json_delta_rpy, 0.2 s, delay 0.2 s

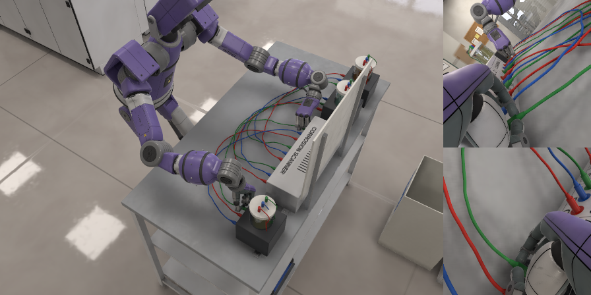R 613 -305 36, 30 -43 -85, 3 90 -44, 0, tips 18 37 105, 19 57 107, 7 45 63, -10 43 56. L 615 158 36, 26 -38 -89, 9 92 -37, 0, tips 19 -37 105, 19 -56 107, 6 -45 63, -10 -43 56. Base. Camera 1013 -948 1331, -38 51 -78, 83 56 -3

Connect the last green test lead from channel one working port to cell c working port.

{"right": {"position": {"x": 1.3, "y": 0.9, "z": 1.1}, "rotation": {"roll": -0.2, "pitch": -1.8, "yaw": 0.7}}, "left": {"position": {"x": 1.4, "y": 0.0, "z": 1.2}, "rotation": {"roll": -0.2, "pitch": -2.0, "yaw": 1.9}}}
